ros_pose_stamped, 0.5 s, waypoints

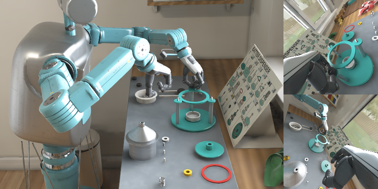R 450 -291 273, 0 0 -100, 77 64 0, 13, tips 17 27 106, 17 67 108, 6 43 74. L 599 62 128, 0 0 -100, -74 67 0, 12, tips 17 -27 107, 17 -64 109, 6 -44 74. Base. Camera 437 -1473 865, -3 89 -45, 100 2 -3
right_pose: {position: {x: 0.4499, y: -0.2913, z: 0.2726}, orientation: {x: 0.424, y: 0.906, z: 0.000, w: 0.000}}
right_gripper: {position: 0.0135}
right_thumb: {thumb_x: 0.0171, thumb_y: 0.0268, thumb_z: 0.1063}
right_index: {index_x: 0.0172, index_y: 0.0670, index_z: 0.1081}
right_middle: {middle_x: 0.0064, middle_y: 0.0435, middle_z: 0.0742}
left_pose: {position: {x: 0.5990, y: 0.0619, z: 0.1280}, orientation: {x: -0.406, y: 0.914, z: 0.001, w: 0.001}}
left_gripper: {position: 0.0117}
left_thumb: {thumb_x: 0.0172, thumb_y: -0.0269, thumb_z: 0.1067}
left_index: {index_x: 0.0175, index_y: -0.0637, index_z: 0.1087}
left_middle: {middle_x: 0.0060, middle_y: -0.0436, middle_z: 0.0740}
base: {forward: 0.0000, left: 0.0000, turn_left: 0.000}

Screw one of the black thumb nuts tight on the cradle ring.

right_pose: {position: {x: 0.4500, y: -0.2913, z: 0.2724}, orientation: {x: 0.424, y: 0.906, z: 0.000, w: 0.000}}
right_gripper: {position: 0.0134}
right_thumb: {thumb_x: 0.0170, thumb_y: 0.0272, thumb_z: 0.1063}
right_index: {index_x: 0.0171, index_y: 0.0669, index_z: 0.1080}
right_middle: {middle_x: 0.0063, middle_y: 0.0435, middle_z: 0.0744}
left_pose: {position: {x: 0.5995, y: 0.0604, z: 0.1279}, orientation: {x: -0.166, y: 0.986, z: 0.001, w: 0.001}}
left_gripper: {position: 0.0000}
left_thumb: {thumb_x: 0.0182, thumb_y: -0.0409, thumb_z: 0.1006}
left_index: {index_x: 0.0201, index_y: -0.0506, index_z: 0.1008}
left_middle: {middle_x: 0.0060, middle_y: -0.0437, middle_z: 0.0697}
